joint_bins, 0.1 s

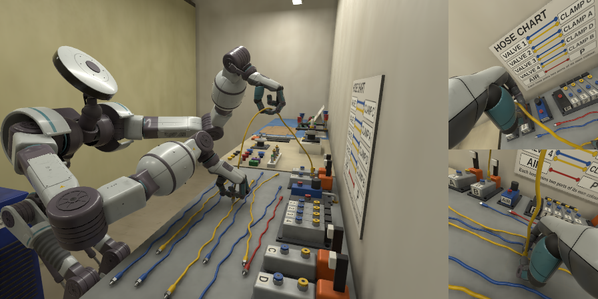R joints 110 31 -71 112 48 -84 81, 756 60 19, -1 26 -97, 100 -2 -2, 1, tips 24 41 133, 27 71 135, 9 54 93. L joints 122 31 -44 93 46 -105 42, 865 172 331, 14 1 -99, -99 -8 -14, 0, tips 23 -50 134, 28 -64 136, 9 -56 79. Torso joints 280. Base. Camera 1027 -892 433, -30 93 -22, 95 32 1

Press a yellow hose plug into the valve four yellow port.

128 128 128 128 128 128 128 0 128 128 128 128 128 128 128 128 128 128 128 128 128 128 128 128 1 128 128 128 128 128 128 128 128 128 128 128 128 128
